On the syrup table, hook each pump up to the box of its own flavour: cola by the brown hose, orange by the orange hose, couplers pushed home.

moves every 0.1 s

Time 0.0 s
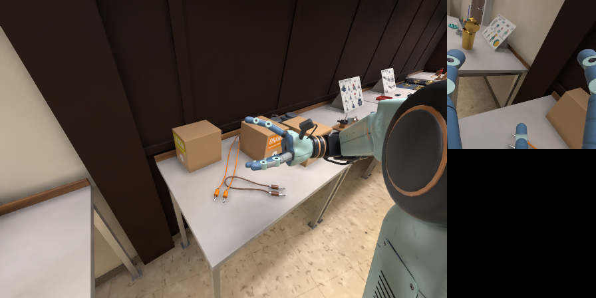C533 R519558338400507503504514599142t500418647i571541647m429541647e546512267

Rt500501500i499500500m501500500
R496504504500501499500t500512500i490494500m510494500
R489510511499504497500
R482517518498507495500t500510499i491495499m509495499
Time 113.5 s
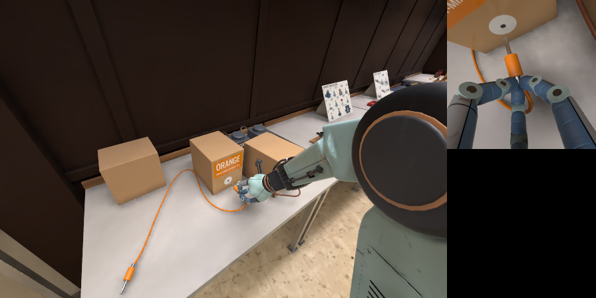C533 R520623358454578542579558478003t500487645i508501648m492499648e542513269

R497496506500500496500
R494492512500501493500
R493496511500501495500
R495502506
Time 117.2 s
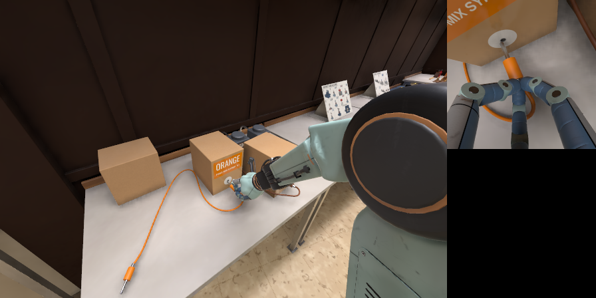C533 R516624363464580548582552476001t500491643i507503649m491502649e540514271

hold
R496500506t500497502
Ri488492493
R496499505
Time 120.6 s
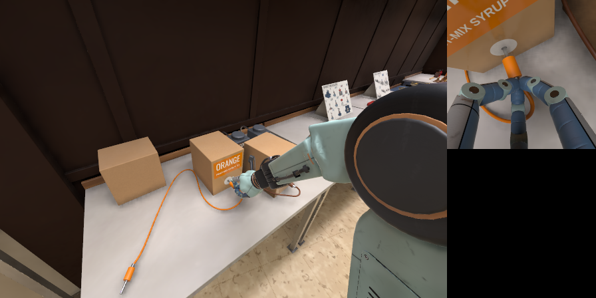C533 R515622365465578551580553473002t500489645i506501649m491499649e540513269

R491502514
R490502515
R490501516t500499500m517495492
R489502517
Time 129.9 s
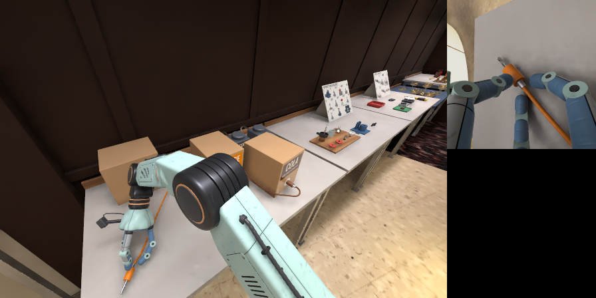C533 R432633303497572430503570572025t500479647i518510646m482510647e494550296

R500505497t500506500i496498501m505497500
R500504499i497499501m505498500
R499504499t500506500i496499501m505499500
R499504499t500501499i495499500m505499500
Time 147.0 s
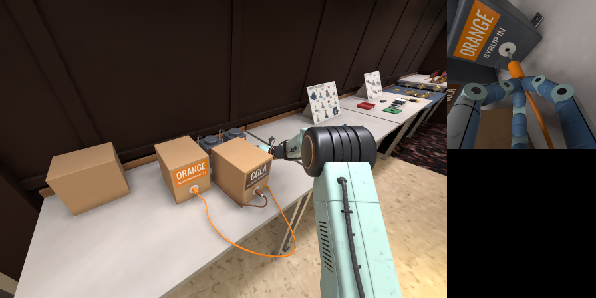C533 R535623423442553562540585465002t500490645i509503647m492501646e554542313

R499500501501500500500
R498501502502500501500
R498501503
R498500503
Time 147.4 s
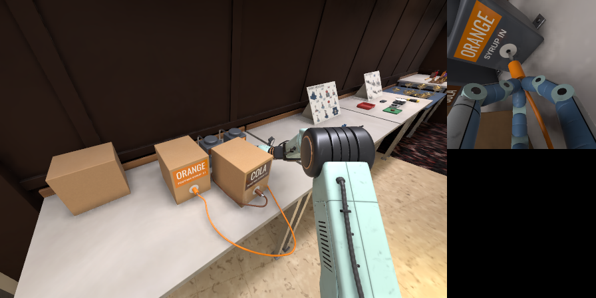C533 R534623424441551563539586466002t500490645i509503647m492501646e554543313

R497500503
R497500504
R497500506
R496500506
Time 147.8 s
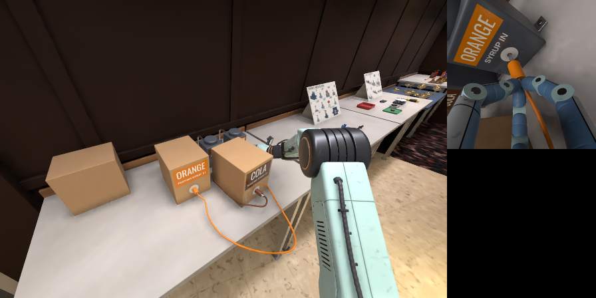C533 R533624425441551563539586466002t500490645i509503647m492501646e553544314

hold
hold
R499500501
R499500501
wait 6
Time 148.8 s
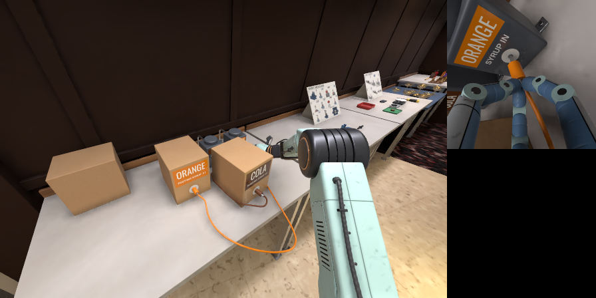C533 R532623426441551563539586466002t500491645i509504647m492501646e553545315

R496500506
R493500511
R490502514
R490503515
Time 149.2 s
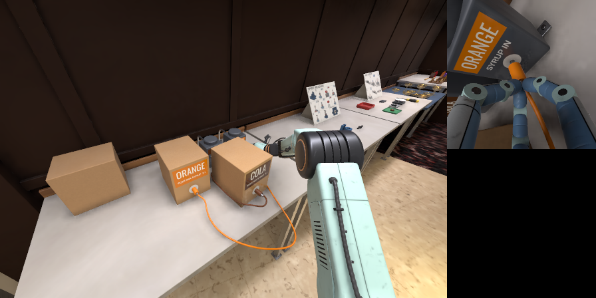C533 R530623430441551562539586466002t500492644i508505647m491503646e552547317

R488503516
R488504516
R490503513
R489504514
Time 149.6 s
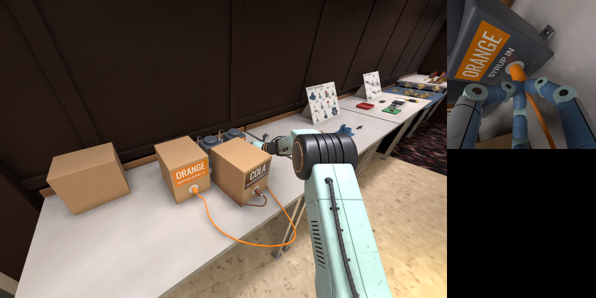C533 R529623433441552562539586466002t500494642i508507646m489504646e551549319

hold
hold
R492506505
R495506500
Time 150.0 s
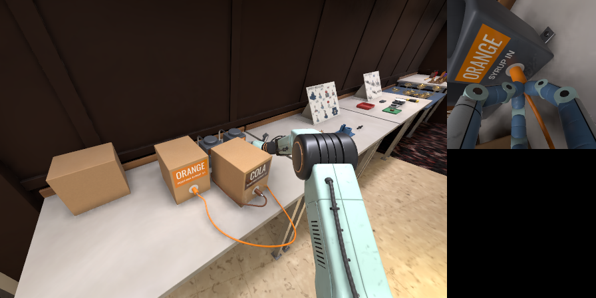C533 R529623433442551563539586466002t500495642i506508645m488501647e552549318

R497505497
R499504496
R498503499500500500500
R497503502t500500501i491495495m512499495
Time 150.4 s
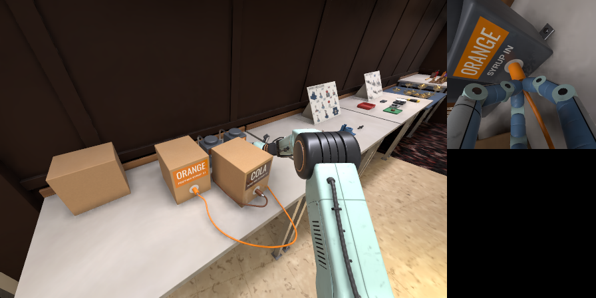C533 R530623431442551563539586466001t500493643i509504646m490499646e552548317

Rt500501500i490495495m513499495
Rt500502499i489494494m514498494
Rt500503499i488494494m515498493
Ri487493493m516497492
Rt500504498i487493492m515495491
Rt500499500i492496495m509499495
Rt500492502i502502499m499505499
Rt500487503i509506501m492509500
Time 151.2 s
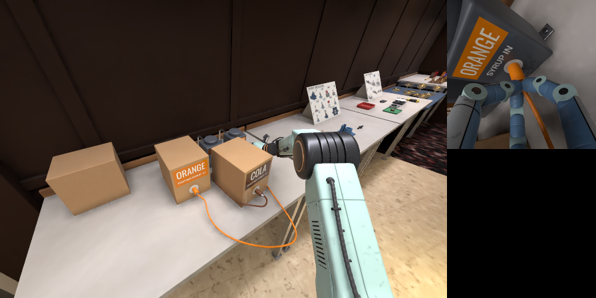C533 R529624431442551563539586466003t500492643i509504645m489499645e552548317

Rt500486504i510507501m491510501
Rt500484505i509506501m491510501
Rt500483506i504503501m497506501
R497500502t500482506i501501500
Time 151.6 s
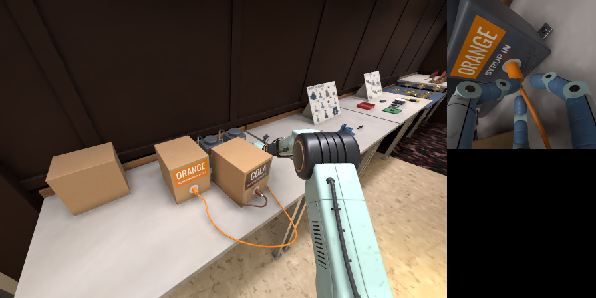C533 R530624431442551563539586466021t500488642i518511647m481510646e552548317

Rt500481507m501501501
R499497500t500480507i499499500
R501495498t500479508m501499500
R506494493t500495502
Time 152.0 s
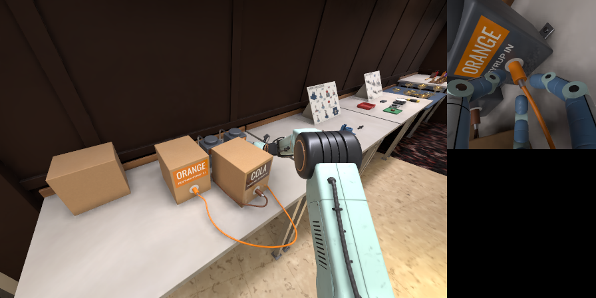C533 R530623430442551563539586466033t500468650i518510646m482511647e552547317

R511490488t500508498
R514488485t500511497
R516487485t500500498i506504500m495503500
R519480487499498499500t500493499i509505500m492505500
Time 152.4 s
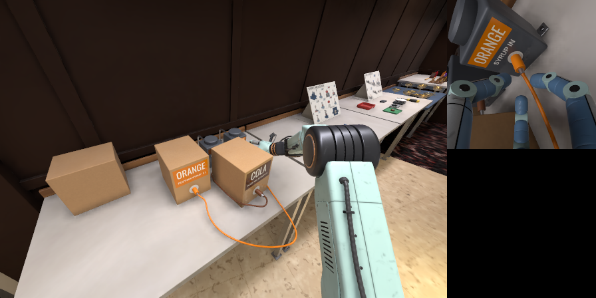C533 R536617424442551563539586466031t500475647i520512646m480512647e554541312

R523472491497495497500
R524468496495492495500
R524466500494491493500
R523468503494491492500
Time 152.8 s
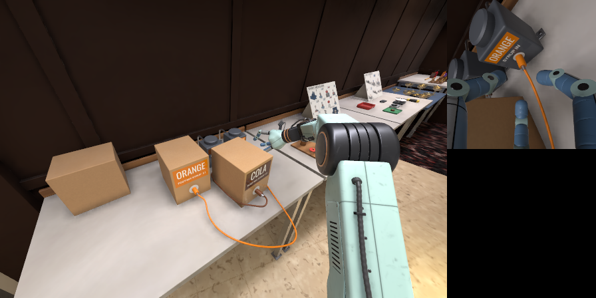C533 R547603422440560552550579465044t500469647i526515647m474515647e558539309

R520471504494491492500
R516476504494492494500
R512481504496493495500
R508488503497495497500
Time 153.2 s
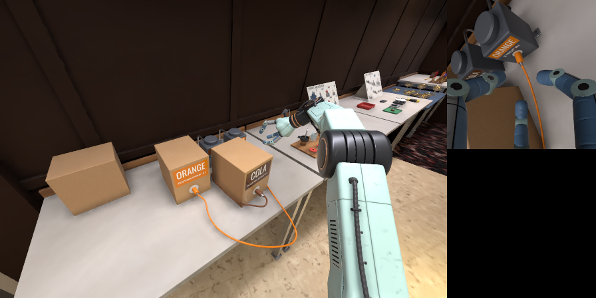C533 R553594423441570541561572466044t500469647i526515647m474515647e563545314

R504493502498497498500
hold
R500499500
hold
